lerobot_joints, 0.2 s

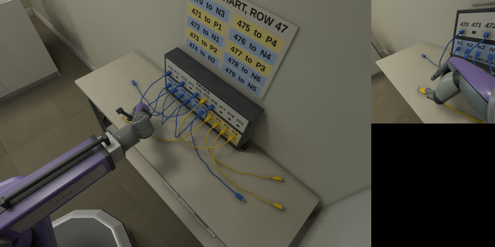R joints -13 88 25 50 -67 -19, 558 290 78, -36 54 -76, 83 56 0, 9, tips 15 27 122, 15 67 123, 6 36 87, -9 31 79, -18 32 70. Torso joints 542. Base. Camera 419 -312 873, 33 46 -82, 85 -52 5
{"j1.pos": -12.6, "j2.pos": 87.8, "j3.pos": 25.3, "j4.pos": 49.7, "j5.pos": -66.5, "j6.pos": -19.2, "grip.pos": 10, "thumb_x.pos": 15.4, "thumb_y.pos": 27.5, "thumb_z.pos": 121.8, "index_x.pos": 15.3, "index_y.pos": 66.9, "index_z.pos": 122.8, "middle_x.pos": 6.1, "middle_y.pos": 36.4, "middle_z.pos": 86.7, "ring_x.pos": -8.7, "ring_y.pos": 31.3, "ring_z.pos": 78.7, "little_x.pos": -18.0, "little_y.pos": 32.1, "little_z.pos": 70.1, "t1.pos": 542.0, "forward.pos": 0.0, "left.pos": 0.0, "turn_left.pos": 0.0}

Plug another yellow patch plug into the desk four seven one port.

{"j1.pos": -14.6, "j2.pos": 84.7, "j3.pos": 16.0, "j4.pos": 49.4, "j5.pos": -61.2, "j6.pos": -18.5, "grip.pos": 10, "thumb_x.pos": 15.4, "thumb_y.pos": 27.5, "thumb_z.pos": 121.8, "index_x.pos": 15.3, "index_y.pos": 66.9, "index_z.pos": 123.0, "middle_x.pos": 5.8, "middle_y.pos": 35.9, "middle_z.pos": 86.9, "ring_x.pos": -8.7, "ring_y.pos": 31.1, "ring_z.pos": 78.1, "little_x.pos": -17.6, "little_y.pos": 32.9, "little_z.pos": 70.3, "t1.pos": 542.0, "forward.pos": 0.0, "left.pos": 0.0, "turn_left.pos": 0.0}
